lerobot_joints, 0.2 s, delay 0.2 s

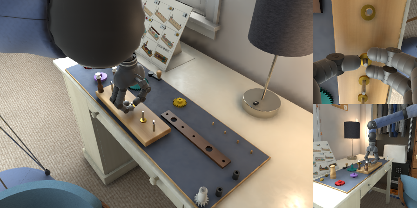R joints 95 47 -114 117 -71 -6 -32, 642 -263 59, 0 0 -100, -98 -18 0, 8, tips 0 -18 159, 15 13 161, -15 12 161. Torso joints 711. Base. Camera 402 -949 701, 33 67 -66, 89 -45 -1
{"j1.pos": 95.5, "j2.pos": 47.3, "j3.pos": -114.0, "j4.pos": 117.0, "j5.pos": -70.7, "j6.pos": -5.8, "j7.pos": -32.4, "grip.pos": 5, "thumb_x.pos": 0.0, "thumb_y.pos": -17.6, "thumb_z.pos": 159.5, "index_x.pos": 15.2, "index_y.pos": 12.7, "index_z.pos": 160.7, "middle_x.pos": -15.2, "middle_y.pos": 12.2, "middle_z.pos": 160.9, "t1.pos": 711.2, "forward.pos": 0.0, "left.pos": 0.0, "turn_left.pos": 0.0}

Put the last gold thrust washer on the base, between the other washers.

{"j1.pos": 94.9, "j2.pos": 47.2, "j3.pos": -114.5, "j4.pos": 116.7, "j5.pos": -70.0, "j6.pos": -6.5, "j7.pos": -32.7, "grip.pos": 0, "thumb_x.pos": 0.0, "thumb_y.pos": -11.6, "thumb_z.pos": 155.5, "index_x.pos": 15.2, "index_y.pos": 8.5, "index_z.pos": 157.6, "middle_x.pos": -15.2, "middle_y.pos": 8.2, "middle_z.pos": 157.9, "t1.pos": 707.1, "forward.pos": 0.0, "left.pos": 0.0, "turn_left.pos": 0.0}
